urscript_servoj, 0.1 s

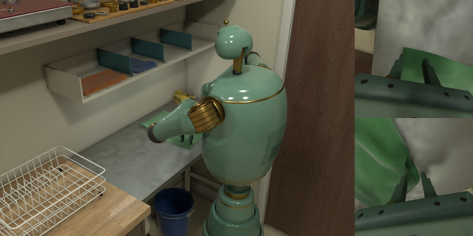R joints 94 61 -123 117 89 -66 -76, 384 -288 906, 7 6 -100, -41 -91 -8, 32. L joints 60 1 -85 90 92 -116 42, 353 -68 898, 2 1 -100, 99 13 2, 40. Torso joints 399. Base. Camera -601 1238 1919, 54 -69 -48, -79 -61 -1
servoj([1.6364, 1.0578, -2.1409, 2.0367, 1.5467, -1.1468, -1.3199]) # right
rq_move(181) # right
servoj([1.0389, 0.0132, -1.4752, 1.5717, 1.6106, -2.0242, 0.7336]) # left
rq_move(163) # left
set_torso([0.399])
set_base([0.000, 0.000, 0.0000])

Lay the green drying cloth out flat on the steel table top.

servoj([1.6411, 1.0413, -2.1372, 2.0108, 1.6071, -1.1661, -1.4859]) # right
rq_move(174) # right
servoj([1.0384, 0.0082, -1.4847, 1.5788, 1.6052, -2.0278, 0.7504]) # left
rq_move(156) # left
